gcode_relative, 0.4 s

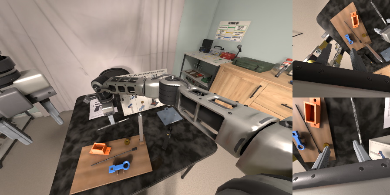R 524 14 868, 0 0 -100, 100 -2 0, 62. L 334 142 1089, 0 0 -100, 57 -82 0, 50. Base. Camera 121 -31 1284, 74 -29 -61, -36 -93 0

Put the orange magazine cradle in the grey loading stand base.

T1 G91 G1 X-60.2 Y74.4 Z-51.5 A-0.3 B-0.2 C-19.6 S61.6
